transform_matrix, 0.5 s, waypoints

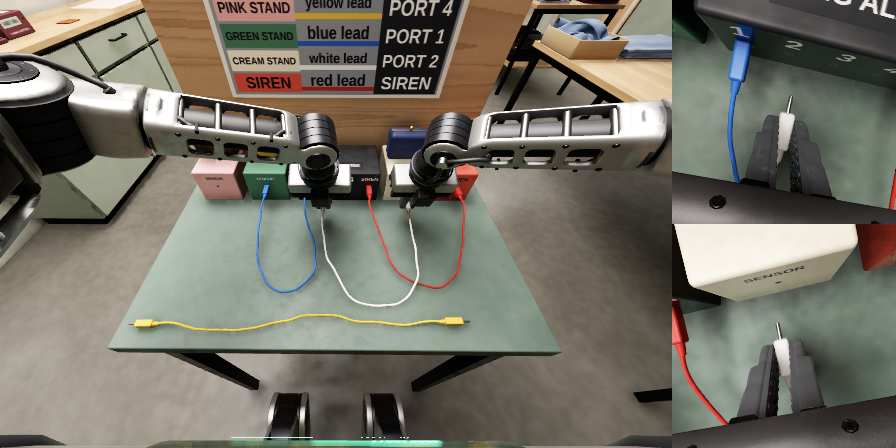R 504 -160 55, 34 0 -94, -1 -100 0, 11. L 502 29 56, 34 0 -94, -1 -100 0, 11. Base. Head 0 50. Camera 117 0 447, 64 0 -77, 0 -100 0
right matrix: 0.940 -0.006 0.340 0.504 -0.006 -1.000 0.000 -0.160 0.340 -0.002 -0.940 0.055; gripper: 0.011
left matrix: 0.939 -0.007 0.345 0.502 -0.007 -1.000 -0.002 0.029 0.345 0.000 -0.939 0.056; gripper: 0.011
base: 0.000 0.000 0.000
head: 0.001 0.879

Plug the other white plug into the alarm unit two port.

right matrix: 0.940 -0.006 0.340 0.526 -0.006 -1.000 0.000 -0.168 0.340 -0.002 -0.940 0.056; gripper: 0.000
left matrix: 0.939 -0.007 0.344 0.525 -0.010 -1.000 0.006 0.036 0.344 -0.009 -0.939 0.057; gripper: 0.000
